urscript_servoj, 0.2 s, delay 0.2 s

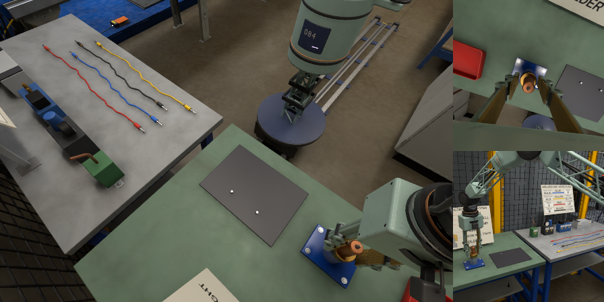R joints -30 59 70 0 51 -163, 873 479 90, -1 0 -100, 22 -98 0, 55. Torso joints 222. Camera 1090 322 588, -40 -34 -85, -66 75 0
servoj([-0.5163, 1.0270, 1.2297, 0.0024, 0.8923, -2.8481])
rq_move(175)
set_torso([0.222])

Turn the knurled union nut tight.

servoj([-0.5175, 1.0267, 1.2299, -0.0022, 0.8922, -2.8756])
rq_move(201)
